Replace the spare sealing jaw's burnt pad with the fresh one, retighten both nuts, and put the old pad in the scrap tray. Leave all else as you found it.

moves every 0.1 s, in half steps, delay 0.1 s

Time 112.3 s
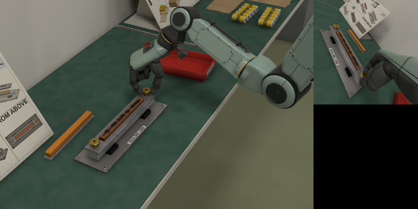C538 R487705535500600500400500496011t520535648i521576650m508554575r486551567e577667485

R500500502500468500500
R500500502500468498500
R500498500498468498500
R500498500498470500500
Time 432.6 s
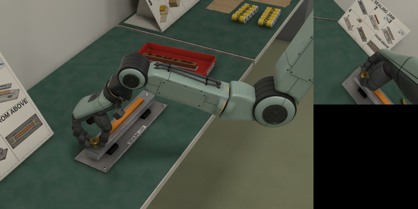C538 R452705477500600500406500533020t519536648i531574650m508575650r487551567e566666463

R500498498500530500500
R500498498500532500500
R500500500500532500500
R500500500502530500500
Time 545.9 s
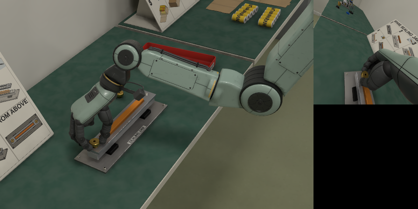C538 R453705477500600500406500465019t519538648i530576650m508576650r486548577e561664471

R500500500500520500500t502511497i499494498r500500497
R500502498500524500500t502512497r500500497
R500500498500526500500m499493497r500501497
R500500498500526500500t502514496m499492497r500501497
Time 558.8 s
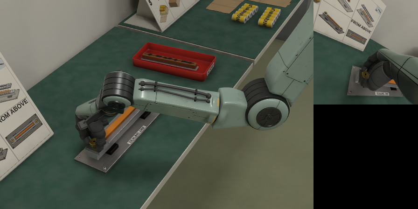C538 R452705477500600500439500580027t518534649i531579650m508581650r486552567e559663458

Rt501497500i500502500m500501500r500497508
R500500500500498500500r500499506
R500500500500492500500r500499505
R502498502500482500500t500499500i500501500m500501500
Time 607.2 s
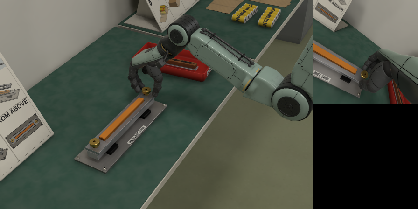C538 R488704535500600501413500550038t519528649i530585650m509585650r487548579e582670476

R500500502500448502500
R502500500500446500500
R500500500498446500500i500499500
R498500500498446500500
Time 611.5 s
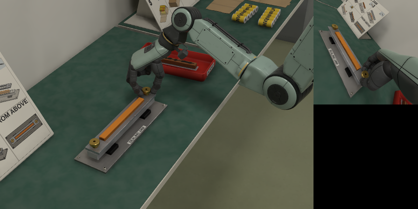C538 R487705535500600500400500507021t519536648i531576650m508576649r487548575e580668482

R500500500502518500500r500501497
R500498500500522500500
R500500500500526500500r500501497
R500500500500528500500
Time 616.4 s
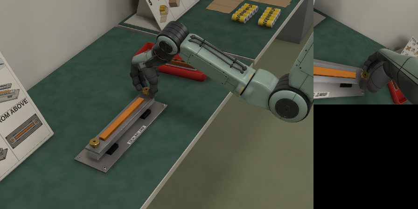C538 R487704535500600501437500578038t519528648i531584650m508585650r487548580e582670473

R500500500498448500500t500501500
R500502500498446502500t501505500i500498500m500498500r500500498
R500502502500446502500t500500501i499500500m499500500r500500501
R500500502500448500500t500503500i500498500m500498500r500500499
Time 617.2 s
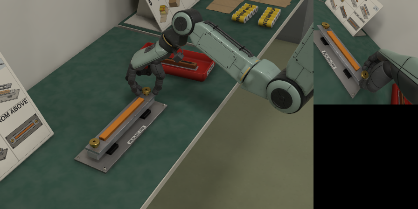C538 R487704535500600501401500513035t519529648i531583650m508583649r487548580e580668481

R502498502498486500500
Ri499500500
R500500500500498500500
hold
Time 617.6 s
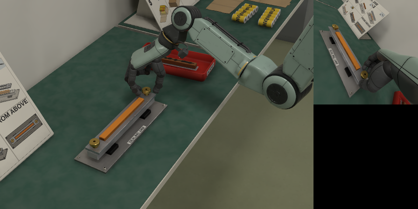C538 R488704535500600500400500504036t519529649i531584650m508584650r487548580e579668483

hold
R498502498t500501500
Rt501505500i500498500m500498500r500500499
Rt500501500i500499500m500499500r500500501
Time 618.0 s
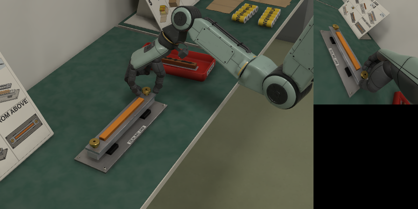C538 R487704535500600500400500503035t519529649i530583650m508584650r487548580e579668483

Rt500503500i500496500m500496500r500500501
Rt500504500i500493500m500493500r500500501
Rt500507500i500490500m500490500
Rt500504500i500495500m500495500r500500499
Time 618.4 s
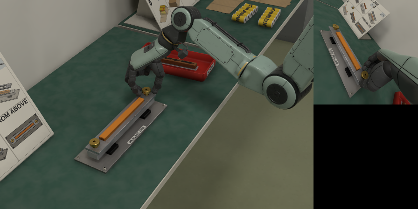C538 R487704535500600500400500503025t520534649i530578650m508578650r487548580e579668483

Rt500499500i501500500m500495500
R500500500500504498500t500503499i500498499m500499499
R502500498500506500500t501508498i499496499m500497499r500500497
R502500498500510500500m500498498r500500496
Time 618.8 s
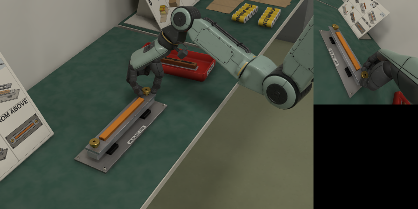C538 R487704535500600500400500505022t519535649i531575650m508575650r487548579e579668482

R502500500500514500500
R500500500500518500500t501507498i500495498m500496498r500500497
R500500500500522500500i500495499r500500497
R500500500500526500500r500500497
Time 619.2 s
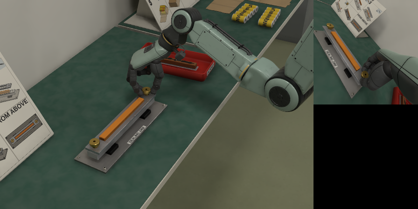C538 R487704535500600500401500517020t519536648i531575650m508576649r487548575e581669480

R500500498500528500500t502508498r500501497
R500500498500530500500m499495499r500501497
R500502498500530500500t502509498i499495498r500501497
R500502498502530500500t502510498m500494498r500501497
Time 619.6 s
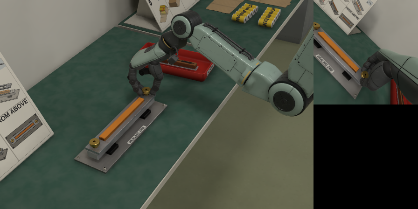C538 R487704535500600500408500538020t519536648i531575650m508575650r487549571e582670477

R500502498502530500500t502511498
R500502498500530500500r500501498
R500502500500530500500i499495499r500502499
R500502500500528498500
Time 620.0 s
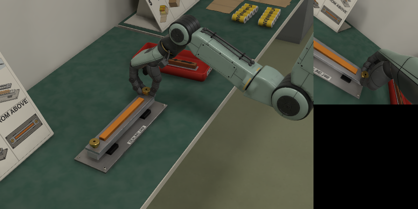C538 R487705535500600500419500558019t519536649i531574650m509575650r487551568e583670474

R500502500500528498500
R498502500500530500500
R498502500500530500500
R500502500500530500500
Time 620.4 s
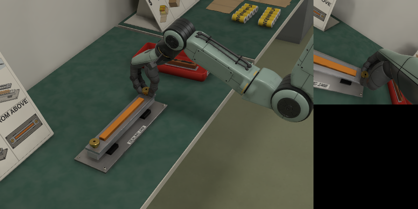C538 R487705535500600500434500575019t519536649i531574650m509575650r487552568e581670473

R500502500500530500500
R498502500500530498500
R498502500500528498500
R498502500500528500500
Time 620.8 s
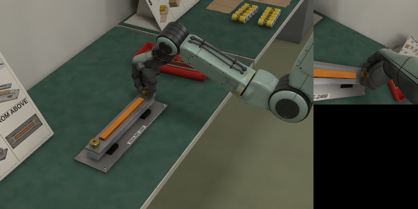C538 R487705535500600500453500588019t519536649i531574650m509575650r487552568e579670472

R500500500500530500500
R500502500500530498500
R498502500500526498500
R498502500500522500500
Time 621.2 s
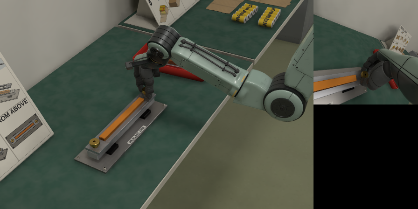C538 R487705535500600500474500597019t520536649i531574650m509575649r487552568e575669473

R500502500500520500500t503511497m499495498
R498500500500516498500
R498502500500512498500
hold
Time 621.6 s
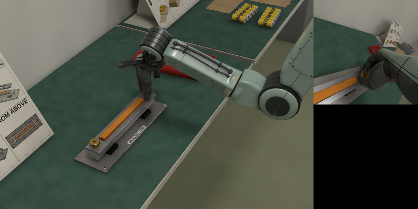C538 R487705535500600500488500599019t520536649i531574650m508575649r487552568e572668473

R500500500500502500500
hold
hold
Rt501505499i499497499m500498499
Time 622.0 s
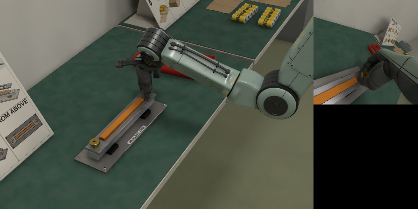C538 R487705535500600500490500599022t520535649i531576651m508576650r487552568e572668473

Rt499500500i500500501m500499500
Rt500499500i500501500m500501500
hold
Rt500499500i500501500m500501500
Ri500501500m500502500
Rt500495500i500506500m500506500r500500501
Rt500494500i500507500m500507500r500498505
Rt500496500i500506500r500499506
Rr500499506
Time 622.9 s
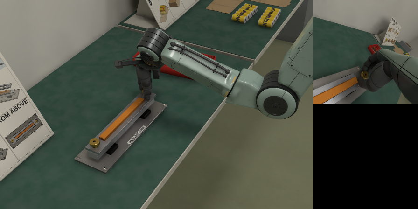C538 R487705535500600500490500599035t520529649i531583650m508583650r487551572e572667473

Rr500499506
Rr500498505
R500500500500496500500r500498504
R500500500500488500500
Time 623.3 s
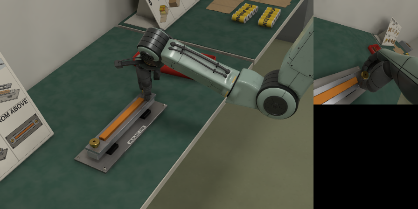C538 R487705535500600500489500599035t520529649i531584650m508583650r487549578e572668473

R500500500500480500500t500499500
R502500500500472500500
R502498502500462500500i500501500m500501500
R500498502500454502500
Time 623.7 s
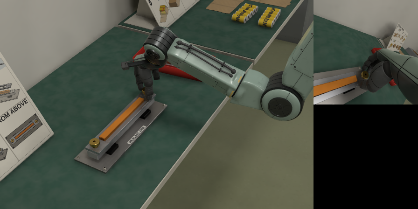C538 R487704535501600500467500595036t520528649i531584650m508584650r487548579e576669472

R500500500500448502500t500499500
R502500500500446500500
R502500500500448500500
R500498500500448502500
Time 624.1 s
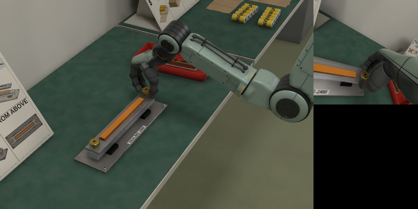C538 R487705535501600501433500574038t519528649i531585650m508584650r487548579e582670473

R500498500498448502500
R500500500498448500500
R500500500500448500500t500501500i500499500
R500500502500448500500
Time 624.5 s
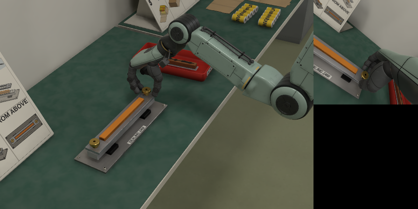C538 R487704535501600501409500542038t519528649i531584650m508584650r487548579e582670476

R500500502498452500500m500499500
R500500502498458500500
R500500502500468500500
R502500500500476500500
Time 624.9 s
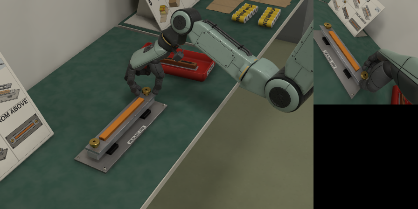C538 R487704535500600501401500511036t520529649i531584650m508583650r487548579e579668481

R502500500498486500500
R500500500498494500500
hold
hold
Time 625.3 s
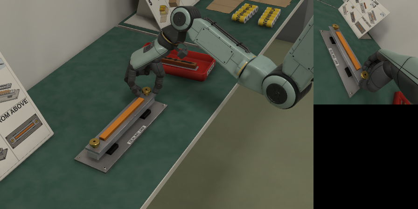C538 R487704535500600500400500503035t520529649i531583650m508583650r487548579e579668483

Rt500502500i500499500m500499500
R500500498
Ri500497500
Rt500504500i500494500m500496500
Rt500507500i500493500m500492500
Rt500505500i500493499m500490500
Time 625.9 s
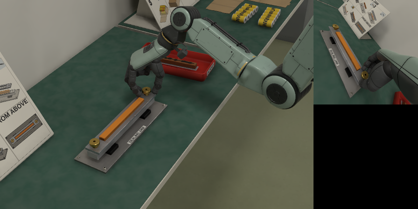C538 R487704535500600500400500504026t520533649i531578650m508579650r487548579e579668483

Rt500504500i500494499m500495500
Rt500501500i499498500m501500500
R500502500t500506498i499497499m500499498r500500499
Rt501510497i499496499m500496498r500500496
Rt500509498m500497499
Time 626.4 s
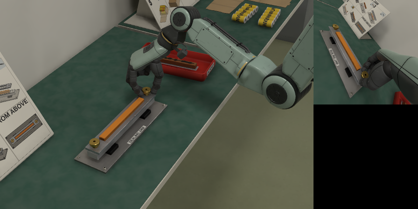C538 R487705535500600500400500504021t520535649i531575650m508576649r487548578e579668483

R500500500500504500500m500496499r500500496
R498500500500508500500r500500497
R498500500500512500500t501508498r500500497
R500500500500516500500r500501497
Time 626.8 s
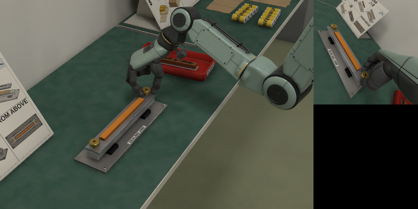C538 R487705535501600500400501509021t519535649i531574650m508575650r487548573e579668482

R500502500500520500500
R500502500502524500500r500501497
R500502500502528500500
R500502500500530500500t502510498i499496499r500501497
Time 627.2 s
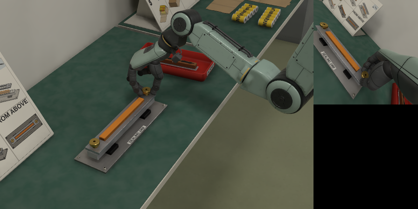C538 R487705535500600500404500527020t519535649i531574650m508575650r487550570e581669479

R500502500500530500500t502511497m500495498
R500502500500530500500t502512497i499495498r500501498
R500502500500530500500r500502499
R500500500502530500500
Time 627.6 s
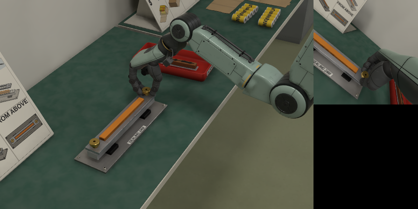C538 R487705535500600500413500549020t520536649i531574650m508575649r487551567e582670475

R500500500502528500500
R500502500500528500500t502509498i499495499
R500500500500530500500t501508498i499496499m499496499
R500500500500530500500
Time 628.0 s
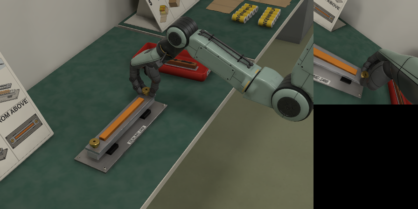C538 R487705535500600500426500567020t520536649i531575650m508575650r487552567e582670473

R500502500500530500500t501509498
R500502500500530500500t501508498m500497499
R500502500500530498500
R500502500500528498500
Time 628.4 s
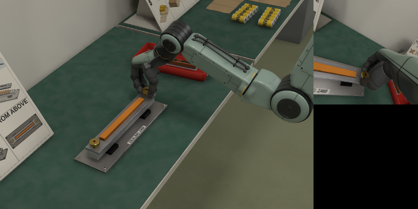C538 R487705535500600500444500583020t520536649i531575650m508575650r487552567e581670472

R500500500500528500500
R500500500500530500500t501509498i499495499m500496498
R498500500500530498500t501508498i499496499
R498500500500528498500m500497499
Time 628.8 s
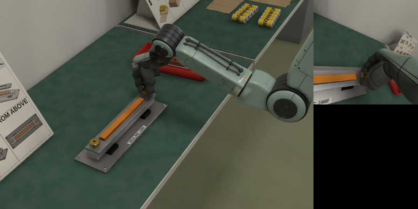C538 R487705535500600500464500593020t520536649i531575650m508575649r487552567e577669472

R498500500500528500500
R500500500500526500500
R500502500500522500500
R500502500500518500500
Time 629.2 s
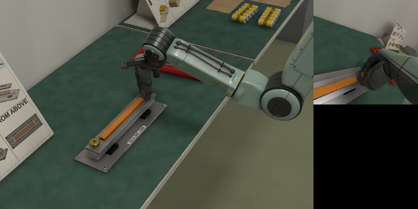C538 R487705535500600500483500598020t519536648i531575650m508575650r487552567e574668473

R500500500500512498500
R500500500500508498500
hold
R500500500500502500500
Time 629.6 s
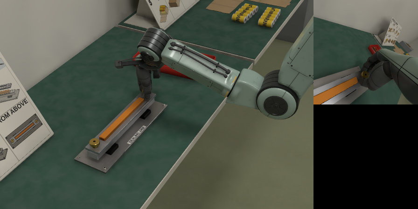C538 R487705535500600500489500599020t520536648i531575650m508575650r487552567e572668473

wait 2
Rt501504499i500498499m500498499
Rt500499500i500499500m500499500
Ri500501500m500501500
Rm500501500
Rt500499500i500501500m500502500
Ri500502500
Rt500495500i500506500m500506500r500500501
Rt500494500i499508500r500498505
